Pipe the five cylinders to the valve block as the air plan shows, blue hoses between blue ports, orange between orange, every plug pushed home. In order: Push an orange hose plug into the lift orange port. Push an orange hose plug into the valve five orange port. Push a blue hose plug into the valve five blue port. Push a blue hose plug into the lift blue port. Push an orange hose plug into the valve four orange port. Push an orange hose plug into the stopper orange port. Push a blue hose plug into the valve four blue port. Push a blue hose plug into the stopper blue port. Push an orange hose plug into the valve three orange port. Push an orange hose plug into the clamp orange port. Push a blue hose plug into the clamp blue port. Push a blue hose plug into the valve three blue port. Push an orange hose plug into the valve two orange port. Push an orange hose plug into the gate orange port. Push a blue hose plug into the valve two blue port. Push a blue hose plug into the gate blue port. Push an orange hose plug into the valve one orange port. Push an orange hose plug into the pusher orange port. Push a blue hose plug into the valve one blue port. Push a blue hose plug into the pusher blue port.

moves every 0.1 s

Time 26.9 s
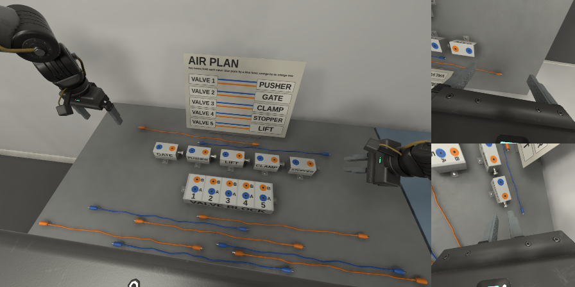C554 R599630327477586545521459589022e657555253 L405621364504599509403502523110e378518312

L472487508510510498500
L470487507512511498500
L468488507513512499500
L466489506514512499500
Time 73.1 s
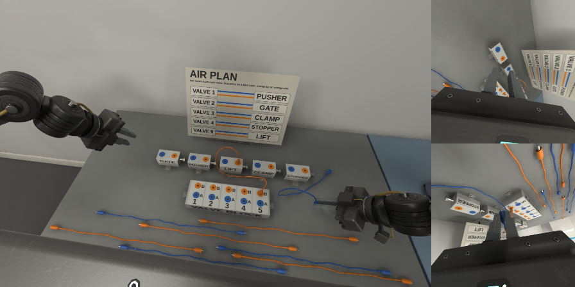C554 R575652305448576538440500420011e655582235 L430629349533586537568450554022e355565292

R425500520511511513500
R426506519511512512500
R433515517510512510500
R450530513508509507500
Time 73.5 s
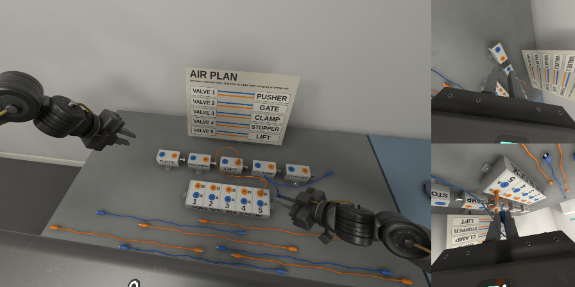C554 R547656311444562555429499430011e642607236 L430629349533587537568450554022e355565292

R469541509506506504500
R485541505
R494532502
R498518502
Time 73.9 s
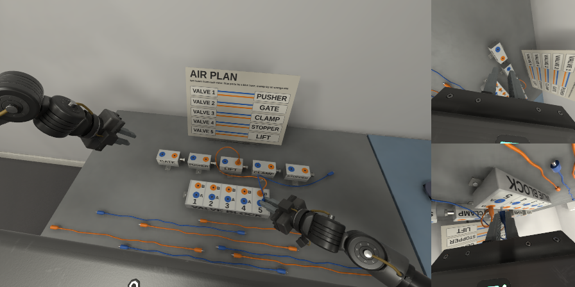C554 R542670313445558560427500432011e630621230 L430629349533586537568450554022e355565292

hold
hold
R500500500500500501500
hold
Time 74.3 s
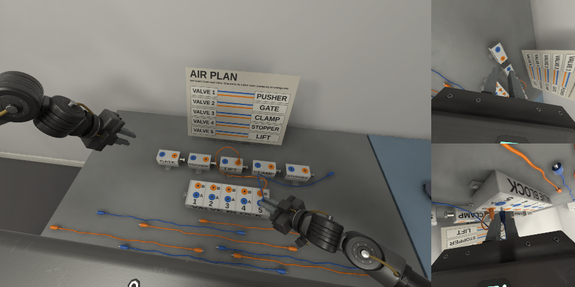C554 R541671313445558560427500432011e629622230 L430629349533586537568450554022e355565292

hold
hold
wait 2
R499500500
hold
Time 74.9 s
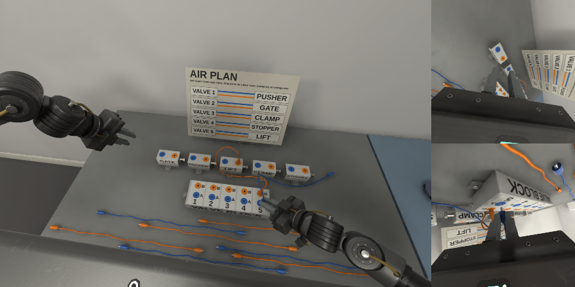C554 R541671313445558560427500432011e629622230 L430629349533586537568450554022e355565292

hold
hold
R500501500
R500503501
R500505501
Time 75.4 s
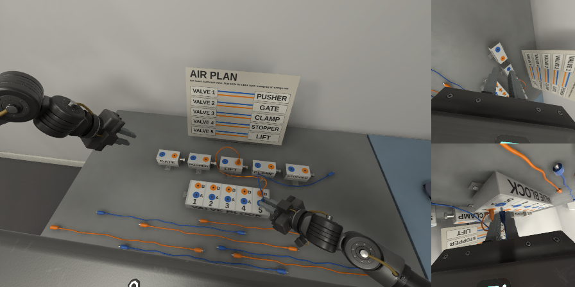C554 R541672313445558560427500432011e628622230 L430629349533586537568450554022e355565292

R500506500
R500506500
R500506500
R500506500
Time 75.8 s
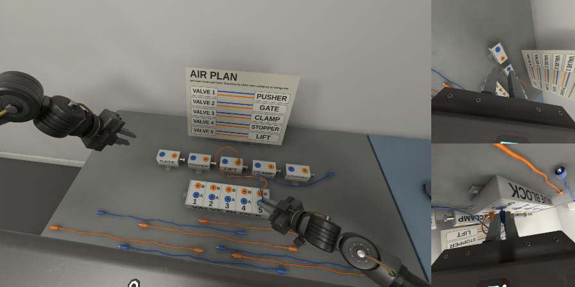C554 R541674314444557560427500432011e628623230 L430629349533586537568450554022e355565292

R501508499500500499500
R501509499
R501510499
R501511499
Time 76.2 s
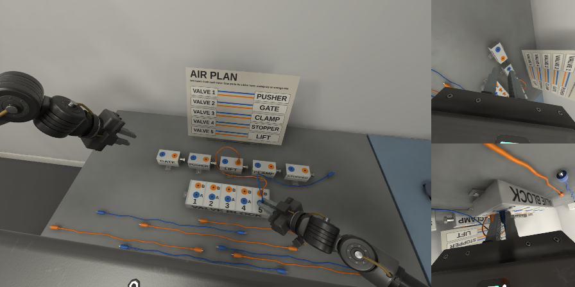C554 R541676314444556561426500432011e627624229 L430629349533586538568450554022e355565292

R501511499
R501512499
R500500500499500500500
R501501500498500499500
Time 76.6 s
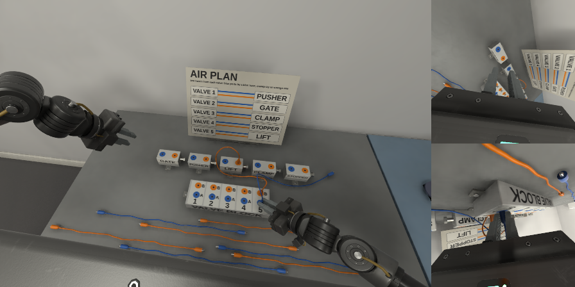C554 R541675314444556561426500432011e627624229 L430629349533586537568450554022e355565292

hold
hold
hold
hold
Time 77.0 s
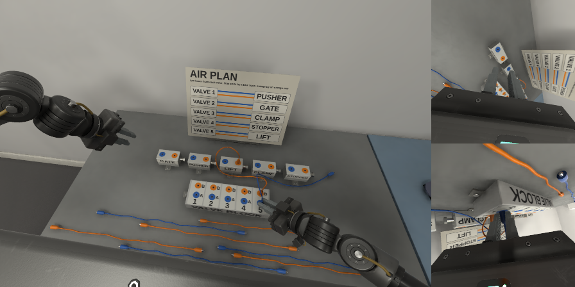C554 R541675314444557560427500432011e627624229 L430629349534586538568450554022e355565292

R501500499499500498500
R501499499
R501498499499500499500
hold
